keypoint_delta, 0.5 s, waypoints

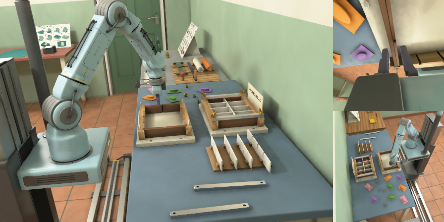R -75 528 1377, 2 100 1, 6 1 -100, 24. Base. Camera 603, -3 39 92, 100 7 0

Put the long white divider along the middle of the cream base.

R568456433510499490489499510
